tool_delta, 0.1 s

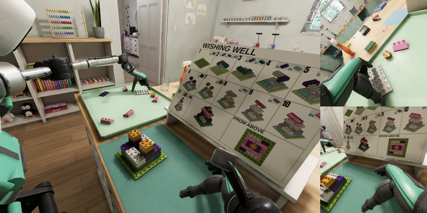R 109 329 233, -49 72 50, 72 0 70, 96, tips 15 -12 123, 21 106 124, 4 106 125, -13 107 122, -28 104 102. L -111 363 895, 1 100 2, -96 2 -28, 69, tips 15 12 123, 15 -101 125, 6 -44 74, -10 -40 66, -21 -39 59. Camera 393, 2 48 88, 100 -4 0

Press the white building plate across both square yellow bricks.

L500498506501500500501t500500501i500496498m500501501r500500500l500500500
